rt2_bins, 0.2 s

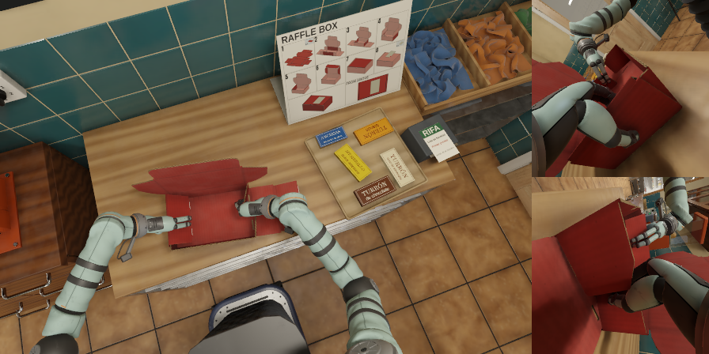R 481 -129 38, 51 7 -86, 10 99 14, 0, tips 14 35 104, 18 45 105, 4 42 105. L 486 83 42, 11 -23 -97, 15 97 -21, 48, tips 13 -15 104, 18 -75 105, 3 -75 106. Base. Camera 256 -112 1010, 28 -10 -95, -33 -94 1

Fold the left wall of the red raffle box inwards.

0 128 128 130 128 128 128 255 129 110 138 129 141 137 128 135 132 128 128 128 128 128 128 149 128 128 128 128 128 128 129 127 128 128 128 128
